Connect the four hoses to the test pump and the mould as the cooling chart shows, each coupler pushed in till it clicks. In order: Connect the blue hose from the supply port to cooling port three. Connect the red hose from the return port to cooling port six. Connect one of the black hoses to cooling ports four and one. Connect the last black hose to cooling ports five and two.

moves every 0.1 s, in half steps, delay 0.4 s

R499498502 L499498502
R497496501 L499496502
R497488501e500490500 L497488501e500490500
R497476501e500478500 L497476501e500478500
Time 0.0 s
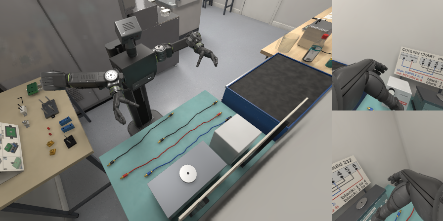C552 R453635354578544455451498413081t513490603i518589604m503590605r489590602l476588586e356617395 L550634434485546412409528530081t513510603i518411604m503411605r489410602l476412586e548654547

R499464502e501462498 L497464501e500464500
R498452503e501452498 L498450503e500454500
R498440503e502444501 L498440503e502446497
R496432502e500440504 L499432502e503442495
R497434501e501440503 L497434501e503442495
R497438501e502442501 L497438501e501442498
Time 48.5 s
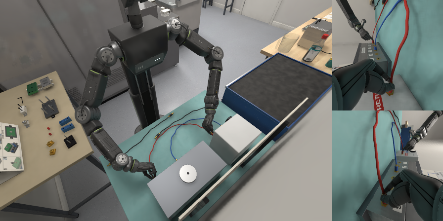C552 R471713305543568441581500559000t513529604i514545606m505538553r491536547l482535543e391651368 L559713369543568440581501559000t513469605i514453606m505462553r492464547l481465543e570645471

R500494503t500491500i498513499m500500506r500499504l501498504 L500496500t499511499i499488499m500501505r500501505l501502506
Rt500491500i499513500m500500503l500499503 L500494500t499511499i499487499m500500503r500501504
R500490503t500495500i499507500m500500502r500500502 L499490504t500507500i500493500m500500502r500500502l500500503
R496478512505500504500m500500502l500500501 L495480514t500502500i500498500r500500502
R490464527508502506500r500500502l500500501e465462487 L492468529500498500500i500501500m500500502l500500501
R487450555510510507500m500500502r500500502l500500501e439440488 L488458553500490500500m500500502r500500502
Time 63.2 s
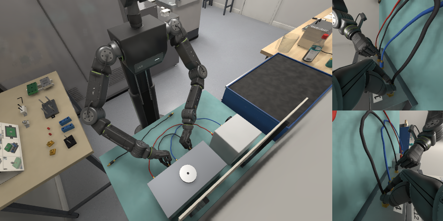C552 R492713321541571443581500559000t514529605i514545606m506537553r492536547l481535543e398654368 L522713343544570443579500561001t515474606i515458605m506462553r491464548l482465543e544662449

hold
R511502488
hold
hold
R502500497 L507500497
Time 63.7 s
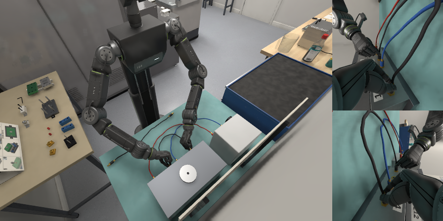C552 R493713320542571443581500559000t515529605i514545606m506538553r492536547l481535543e400654367 L523713342544570443579500561001t516473606i514458605m506462553r491464547l482465543e544660447

R498500503 L502500504
R497500508 L500500507
R496500509 L499500509
hold
hold
L500498507t500483494i503514494
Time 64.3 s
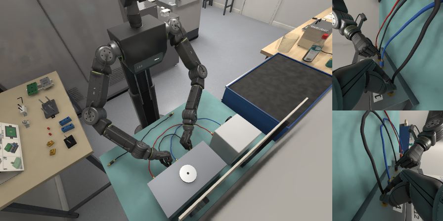C552 R493713320541571443581500559000t514529605i514545606m506538553r492536547l481535543e399654367 L523713342544570443579500561000t515473606i514457605m506462553r491464547l482465543e544661448

Lt499487496i502510496
Li502510497m500500501r500500501l500500501
Lt500488497m500500502
Lr500501502l501501502
Lm500501502
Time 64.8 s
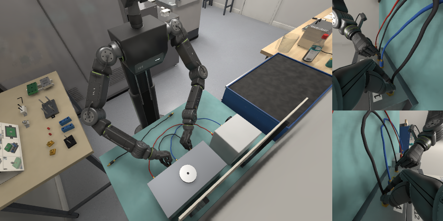C552 R492713321541571443581500559000t513529605i514545606m506538553r492536547l481535543e398654368 L523713343544570443579500561000t514472606i514456606m506462553r491464547l482465543e544662450

Rt501513496i502488496m500499501 Lt500490497i501509497
R499498504t500504498i500498498m500499504r500499503l501500501 L499498502t500498498i500500499m500501504r500501502l500500501
R502496504t500495499i499510499m500498507r500498507l501499505 L500496503t500506499i499490500m500500505r500501504l501502503
Rt500492500i499514500m500500505r500499505l501498506 Lt500508499i499487499m500500505r500500503l500501504
R502494501t500491500i499515498m500500505 L502494501t500509499i499487499m500500504r500500502
R502494501t500494500i499508499m500500502r500500502l500499503 L502494501t499505499i499493499r500500502l500499502
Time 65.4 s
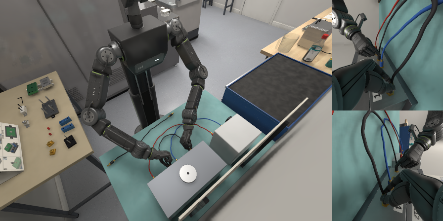C552 R492713321541571442581500559000t512528605i514545606m506537554r492535548l482535543e397654368 L523713343544570443579500561000t513472606i514454606m506464557r491465550l482466545e544662450

R498484506502500501500t500498500i500502500m500500502 L500486507t500502500i500498500
R491472516506500505500m500500502l500500501 L493476520r500500502
R482456531508504506500r500500501 L493464544500494500500
R476446547508512506500 L496452571500486500500
R476448557506522505500 L505452588500474500500
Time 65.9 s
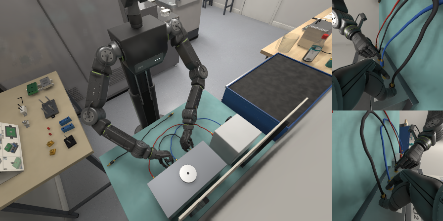C552 R492713321541571443581500559016t512519604i512559605m506537561r492534554l482532549e398654368 L523712343544570443579500561016t513480604i513441605m506464562r491466554l482467549e544661449

R479456559505532504500 L512458593500462500500
R484468555504540501500 L520468591500454500500
R488474548503544500500 L525474588500450500500
R488478543500546500500 L530480588498448499500
R487480542498546499500 L532482592498448499500
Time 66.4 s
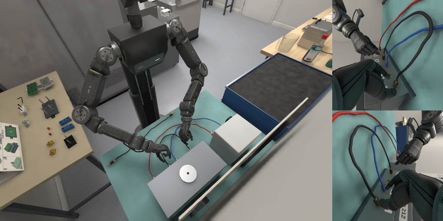C552 R488704329533575443586501550016t512520605i513559605m506537562r492534555l482532550e388648367 L523704356550570449572500570015t513481605i513441605m506464563r491466555l482467550e546666462

R485484544497548500500 L534486596498448499500
R484488545496548499500 L536488597500448500500
R486490547496548499500 L536492597500448500500
R487492545497546500500 L536494597500448500500
R487494545497546500500 L536496597501448498500e449518564
